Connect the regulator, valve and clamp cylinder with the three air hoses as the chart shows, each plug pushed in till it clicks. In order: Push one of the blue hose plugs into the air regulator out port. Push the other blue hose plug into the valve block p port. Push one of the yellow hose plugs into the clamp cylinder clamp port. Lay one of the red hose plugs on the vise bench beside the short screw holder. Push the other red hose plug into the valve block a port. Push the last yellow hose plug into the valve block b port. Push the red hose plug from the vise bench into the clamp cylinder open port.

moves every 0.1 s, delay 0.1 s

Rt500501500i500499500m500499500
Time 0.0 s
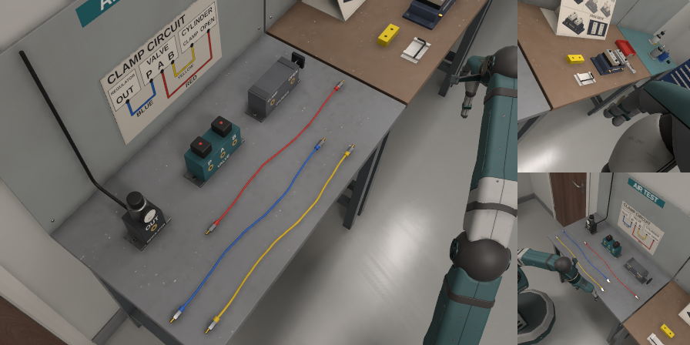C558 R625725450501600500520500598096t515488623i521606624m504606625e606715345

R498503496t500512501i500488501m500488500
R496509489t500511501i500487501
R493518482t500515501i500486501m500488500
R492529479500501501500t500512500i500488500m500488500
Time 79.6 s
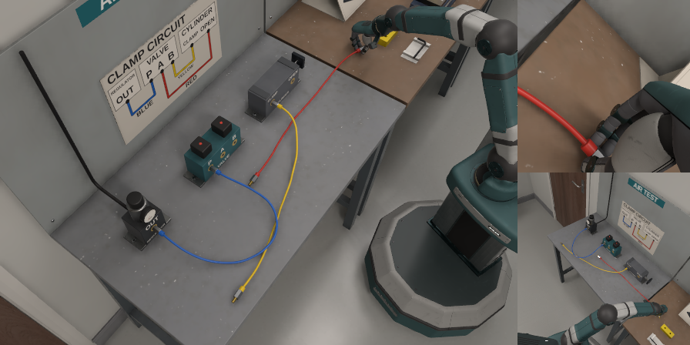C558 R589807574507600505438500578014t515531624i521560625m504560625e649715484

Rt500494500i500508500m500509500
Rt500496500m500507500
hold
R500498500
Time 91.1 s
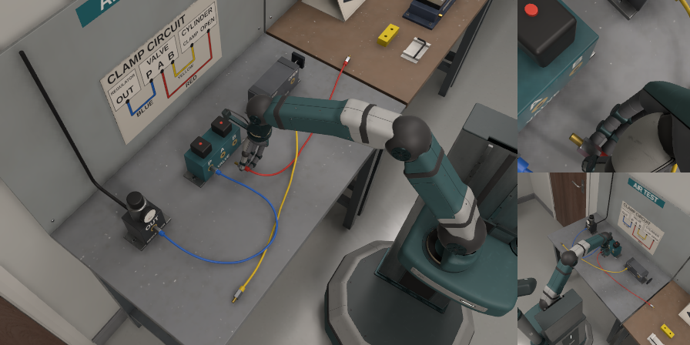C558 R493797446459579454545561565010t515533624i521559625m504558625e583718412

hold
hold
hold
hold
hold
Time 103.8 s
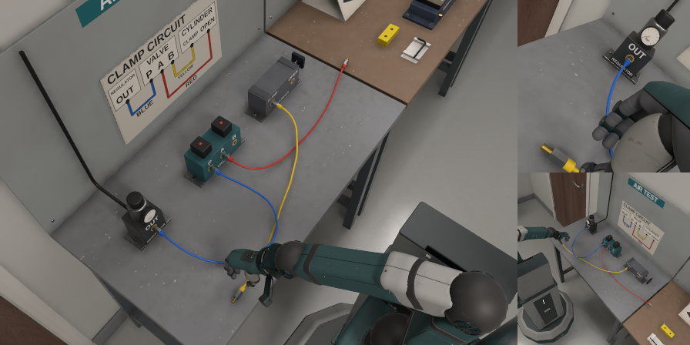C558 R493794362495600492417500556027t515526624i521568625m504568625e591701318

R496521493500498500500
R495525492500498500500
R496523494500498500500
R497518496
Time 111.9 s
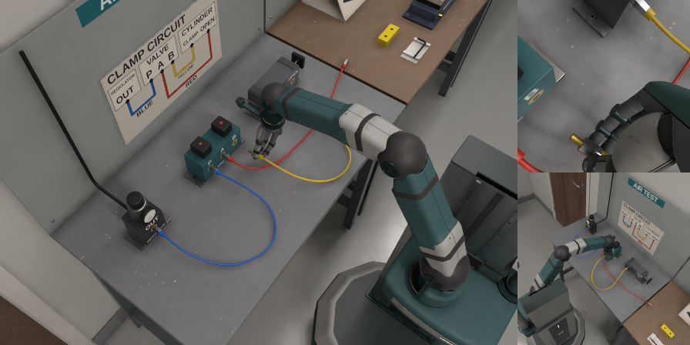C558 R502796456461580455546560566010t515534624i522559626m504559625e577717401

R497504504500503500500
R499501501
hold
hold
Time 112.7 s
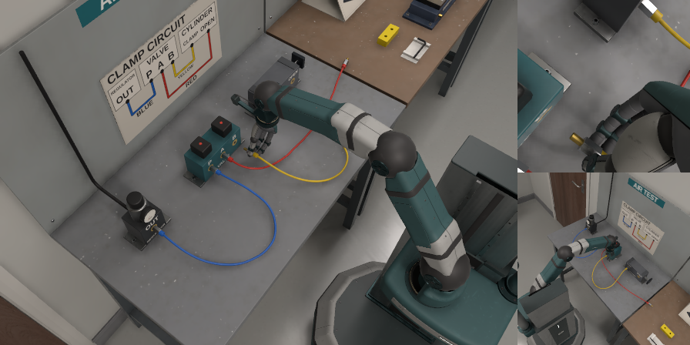C558 R498797460459580456549560563010t516534625i521560626m504559625e573721404

R486500510
R489500508500502500500
R492500506
R494500504
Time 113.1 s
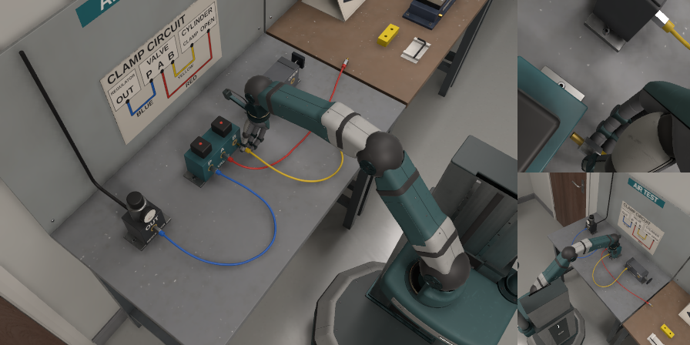C558 R493797463458580457551560561010t516534625i521560626m504559625e570725407

R495499503
R496500503
R497500502
hold
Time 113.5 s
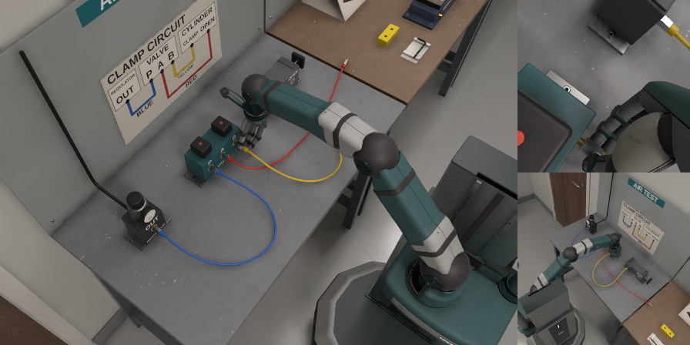C558 R492797464458580457551560561010t515534625i520560626m504559625e568728408

hold
R500500500
R502500499
R505499497
R507500494
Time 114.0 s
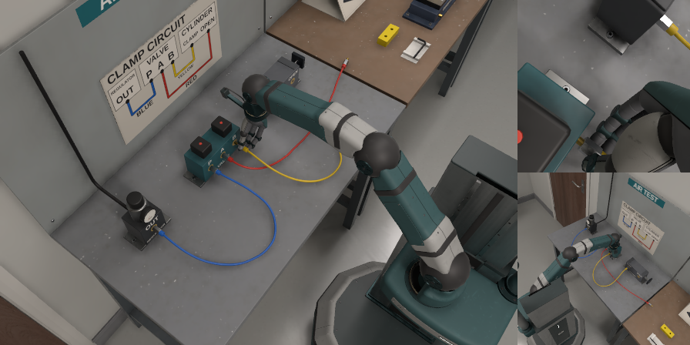C558 R492797464458580457551560561010t516534625i521560626m504558625e568727408

R507500494
R506500496
R505500497t503522492
R503499498
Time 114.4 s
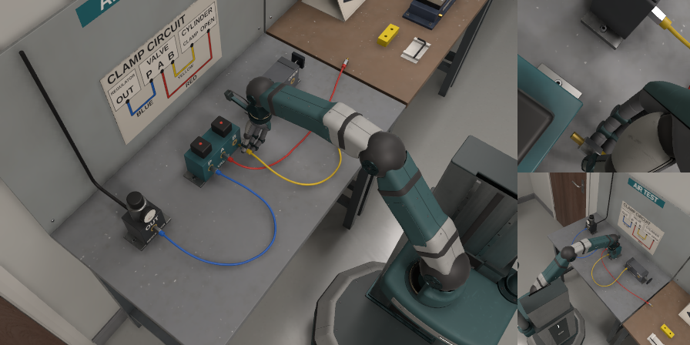C558 R495798462458580457551560561010t516534625i521560626m504558625e571724406

hold
hold
hold
R498500501502498502500
R496500503504496504500
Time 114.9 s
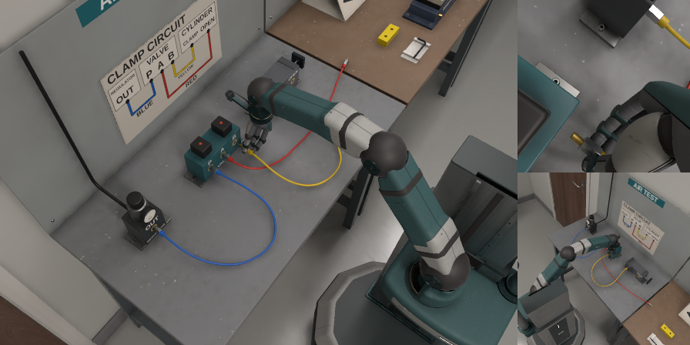C558 R495797461458580457551560562010t515534625i521560626m504558625e571724406

R495500504505496505500
R495501504504497504500
R495501504502498502500
R495500504501499501500
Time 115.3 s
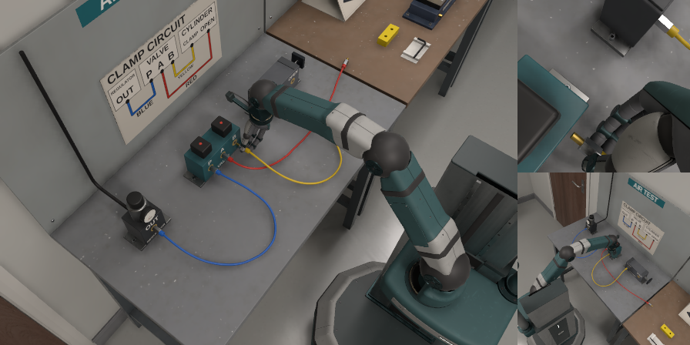C558 R493798463455580459544559568010t515534625i521560626m504558625e572723405

R495499503
R496500503
hold
Rt502522493m500495498
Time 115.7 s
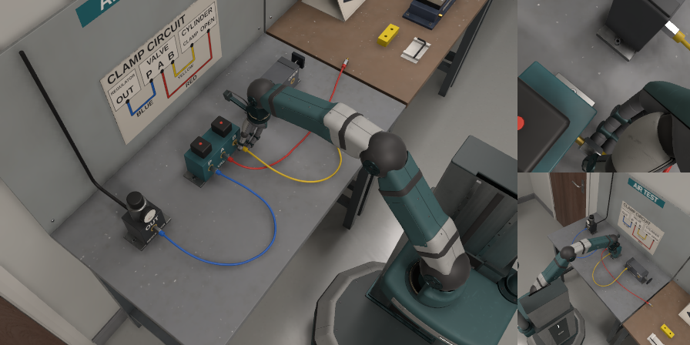C558 R491798464455580459543559568010t515534625i520560626m504558625e571724406

hold
hold
R497499501t505531486i499477490m500491496
R495499502t506536482i499474487m500489494
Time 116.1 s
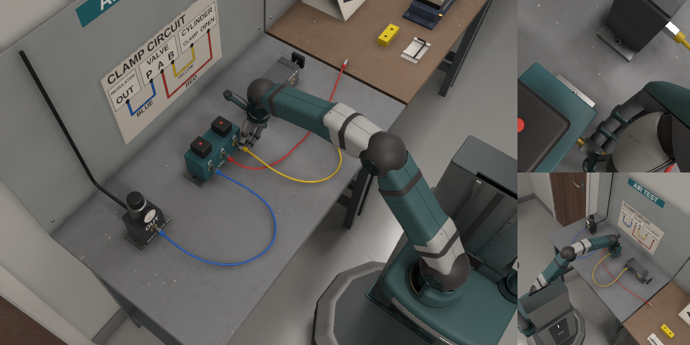C558 R491798464455580459544559568010t514534625i521560626m504559625e571724406

R493498503t506537482i498473487m501488494
R491498503i495473487m501487494
R491498502501499501500
R489498503
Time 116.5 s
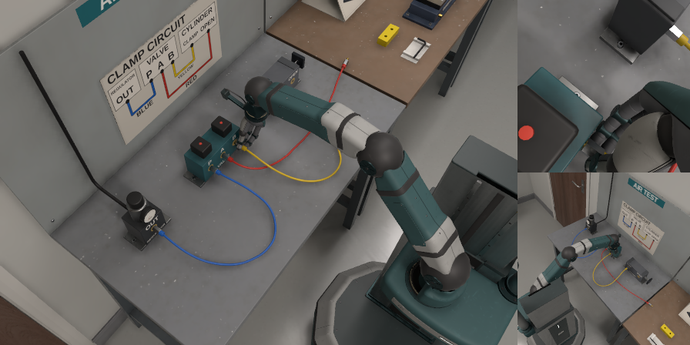C558 R490798465456580459544559568009t512535624i520560626m504559625e569726407

R489498503
R489498503t508537481
R488497502501499501500
R490498501
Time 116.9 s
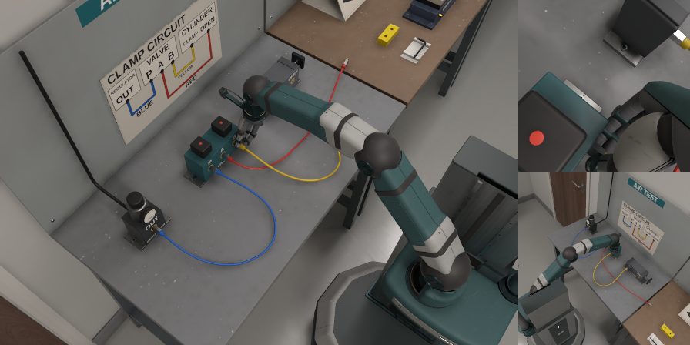C558 R488797466456580459544559568009t512536624i519561626m504559625e568728408

hold
hold
R494499500t507531485i500475489m501489495
R498500499t506528488i500478491m501490496
R500500499501500501500t505525489i500480492m501491496
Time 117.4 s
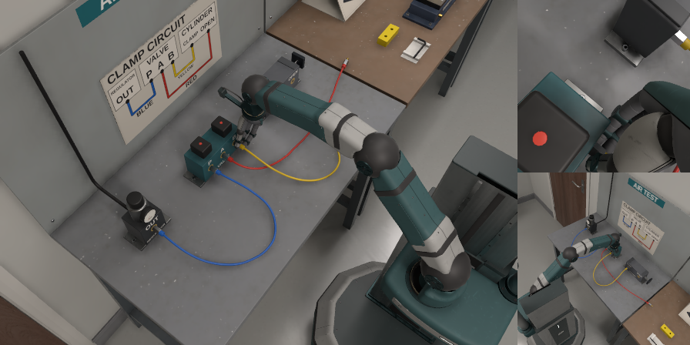C558 R488797466456580459544559568009t512536624i520561626m504559625e568728408

R501501498t504523491i498481493m500492497
R502501497t504522491i501482493m500493497
R503501497t503521492i499483494
hold
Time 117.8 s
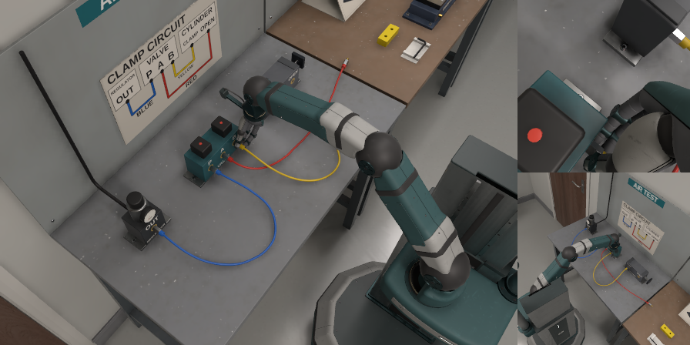C558 R489797466455580459543559568010t515535624i521561626m504559625e569726407

R502500498t501520493i499484495m500494498
hold
Rt500519493
R500499500500500500500
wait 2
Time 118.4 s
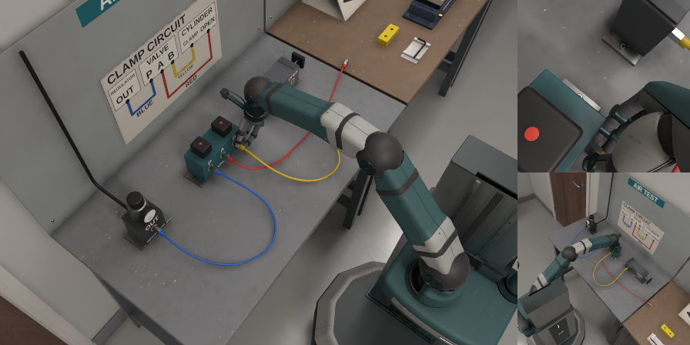C558 R489797466455580459543559568010t515535625i522561627m504559625e569726407

hold
R501500499t500517495i498487496m501495498
Rt500507498i499495498m500498499
Rt500499500i500501500m500501500
Rt500497500i501503500m500503500
Rt500496500i500505500m500505500
Rt500491500i500509499m500510500
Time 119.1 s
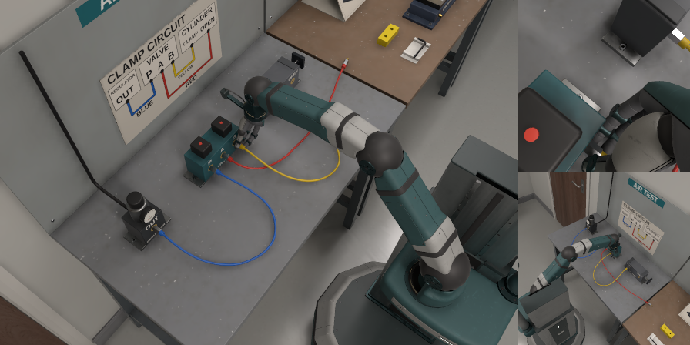C558 R489797466455580459543559568014t515532625i522563627m504561626e569726407

Rt500493500i499506499m500507500
Rt500496500i499503499m500504500
Ri499499500
Rm500499500
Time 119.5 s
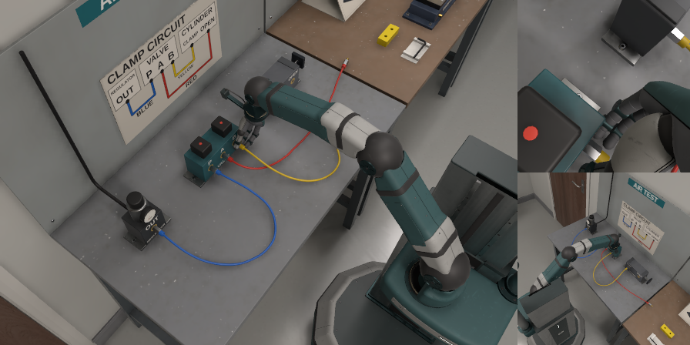C558 R489797466455580459543559568028t515525625i521569626m504569626e570726407

R500499500i500499500
R505492502
R510484505500501500500
R512477505502496501500
R510475502504490502500
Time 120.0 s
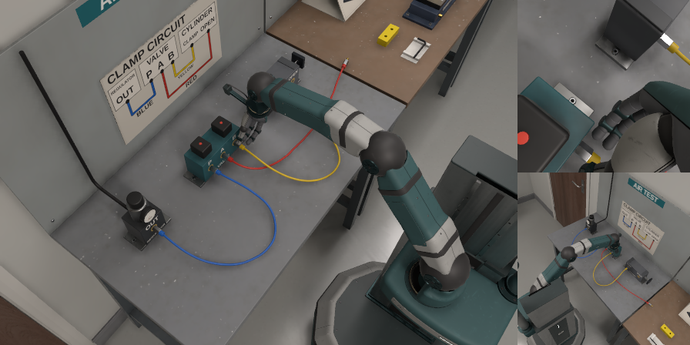C558 R493792467455580460542558570027t515525625i521568626m504568625e572723406

R507478499505485502500
R505484497506484501500
R503490497506483501500
R503491496506484501500
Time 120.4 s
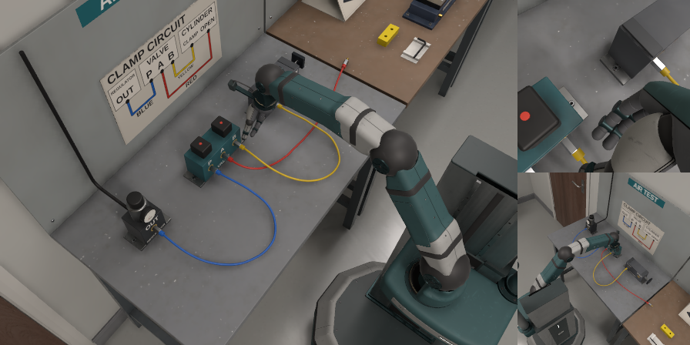C558 R495784466463582457523553582027t515525625i521568626m504568625e576719403

R504493496506484501500
R503494496507484501500
R503495496507484501500
R504495495507484501500
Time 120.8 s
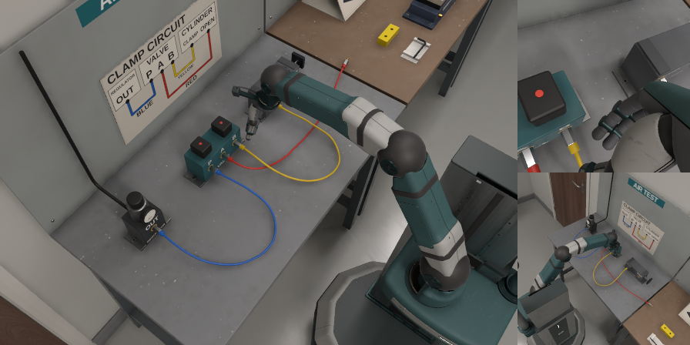C558 R497782465472586457502545589027t515525625i521568626m504568625e579716400

R504495495507484500500
R504495495507485500500
R504496495506487500500
R504496495506489500500
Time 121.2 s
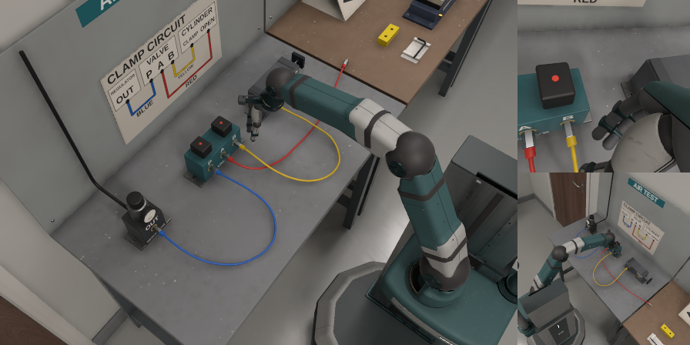C558 R499781463480590461485537592027t515525625i521568626m504568625e582713398

R504497496504492500500
R503498497503495500500
R502499498501497500500
hold
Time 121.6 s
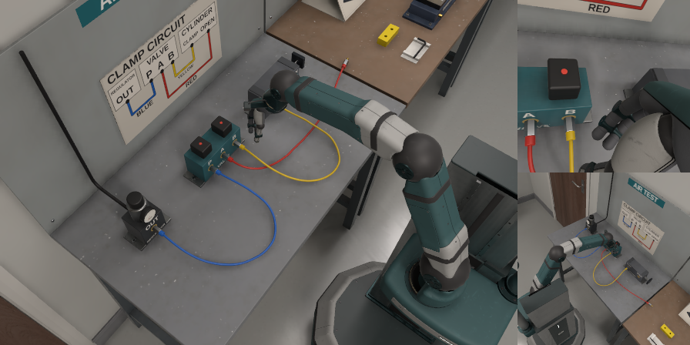C558 R501780462484592464475532591027t515525625i521568626m504568625e584711395

R501500499
hold
R500500500
hold
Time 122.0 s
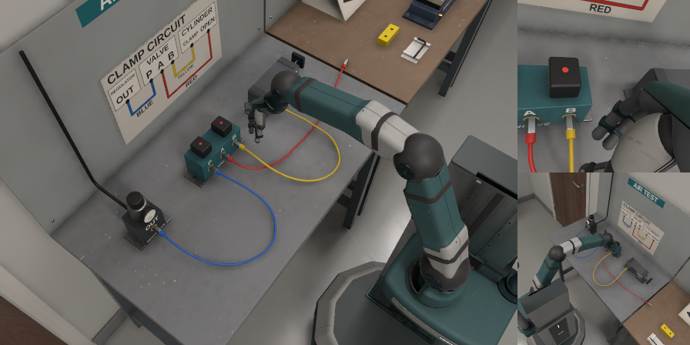C558 R501780461484592464475532591027t515525625i521568626m504568625e585711395

B497500501
R500500500500500500500 B491500501
B483500502
B475500503
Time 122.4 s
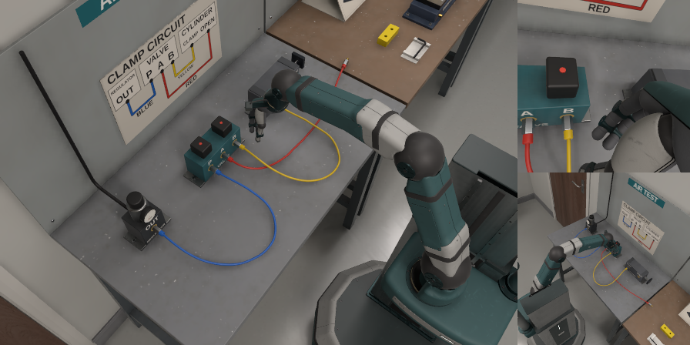C558 R502780464484592464474532591027t515525625i521568626m504568625e587711398

B467500505
B459500505
B453500506
B447500507
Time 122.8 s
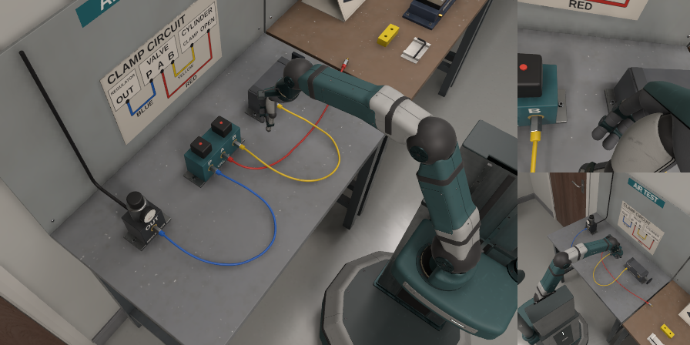C558 R511780475485592463473532591027t515525625i521568626m504568625e596711410

B442499508
B436499509
B433499508
B429500507
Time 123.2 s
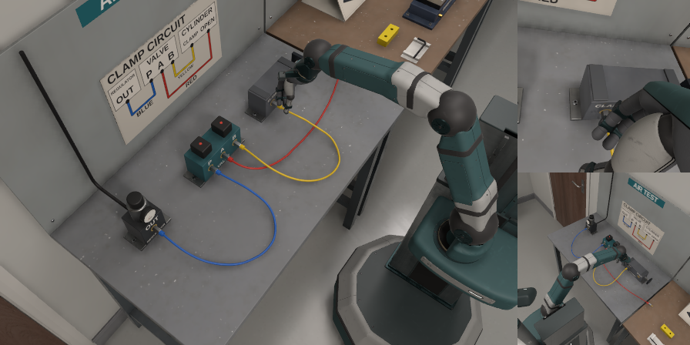C558 R523780489485592463471532590027t515525625i521568626m504568625e607711424

B427500508
B425499510
B424499511
B425499509
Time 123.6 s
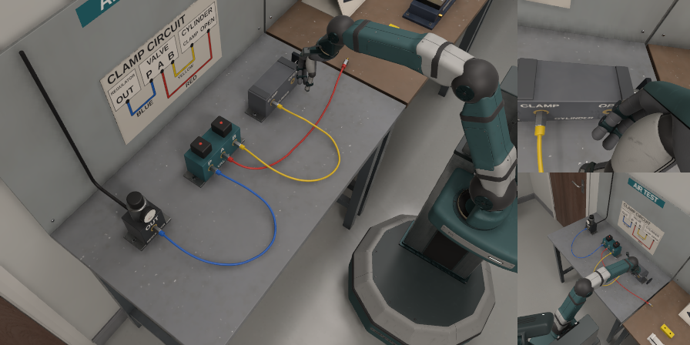C558 R541780513487592463468532589027t515525625i521568626m504568625e629711453

B427499508
B429499509
B431500508
B435500507
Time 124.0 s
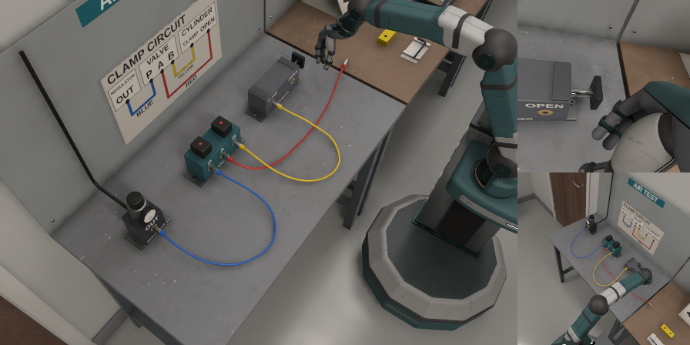C558 R554780532487592462466532589027t515525625i521568626m504568625e642711471

B440500508
B445499508
B451500507
B457500505
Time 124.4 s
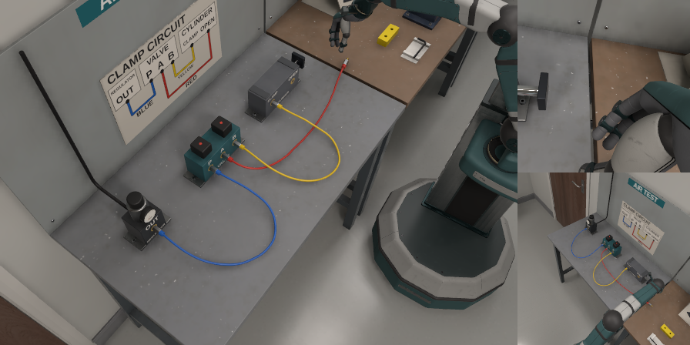C558 R566780550488592462464532588027t515525625i521568626m504568625e655711491

B465500504
B473500504
B480500502
B488500502
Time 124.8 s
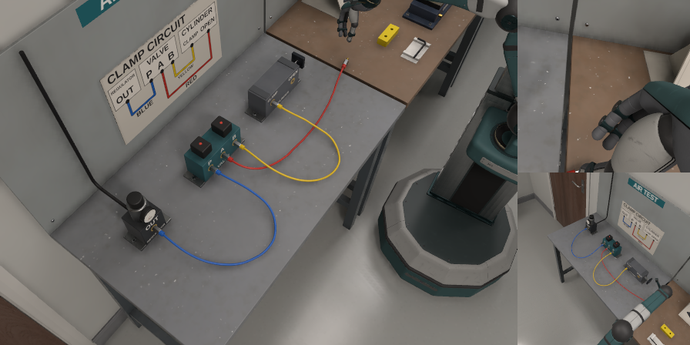C558 R573780561489592462464532588027t515525625i521568626m504568625e664711505

hold
hold
hold
hold
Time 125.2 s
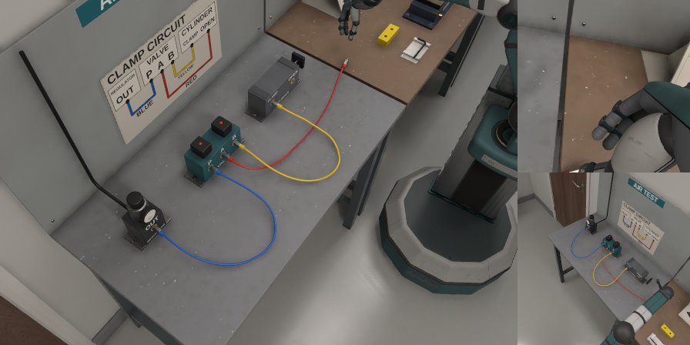C558 R573780561489592462463532587027t515525625i521568626m504568625e665711506

hold
hold
R500502499502496500500
R501505499504492500500
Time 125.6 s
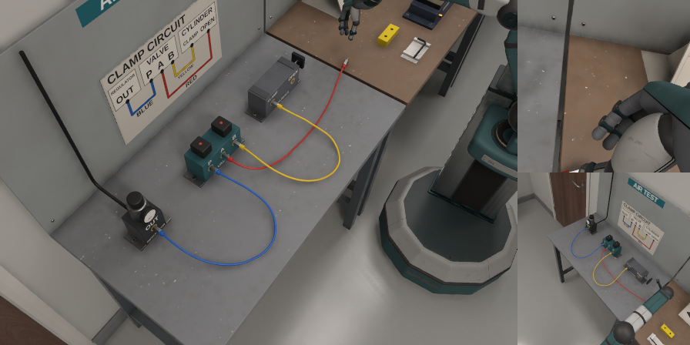C558 R573780561489592463462531587027t515525625i521568626m504568625e665711506

R501507498507487500500
R501508498509485500500
R501510498510483500500
R501510497510483500500
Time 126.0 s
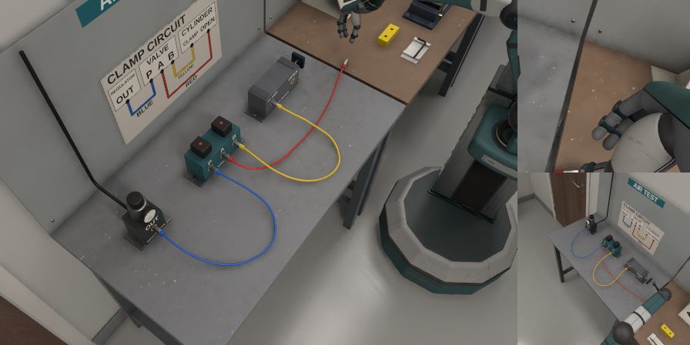C558 R574783561495595470447523582027t515525625i521568626m504568625e666710505

R501510497510484500500
R501510497510484500500
R502510497511484499500
R502510497511484499500
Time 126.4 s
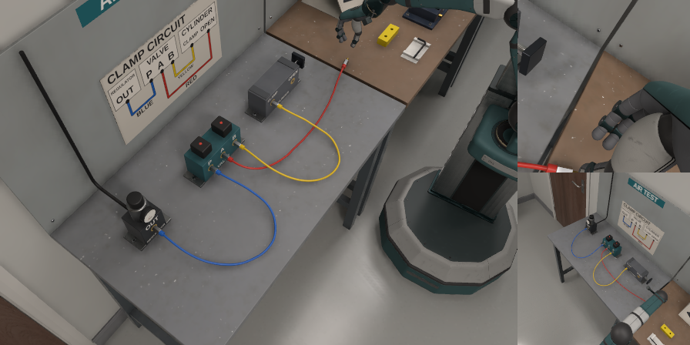C558 R575787561501599484428512569027t515525625i521568626m504568625e667709504

R502510497511484499500
R501511497511485499500
R501510497510487499500
R502508497508489499500
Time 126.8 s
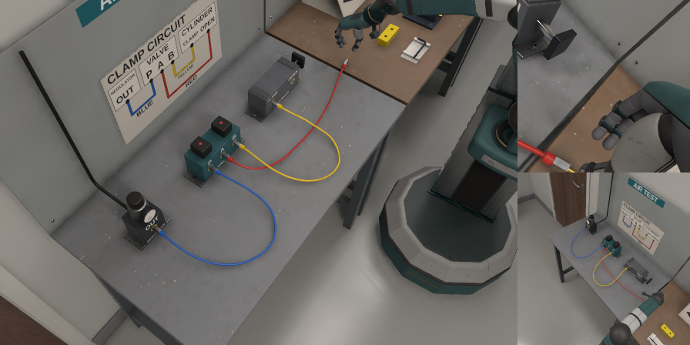C558 R575792560504600501415503552027t515525625i521568626m504568625e669708502

R502506498506493500500
R501504498504496500500
R500502499502498500500
hold
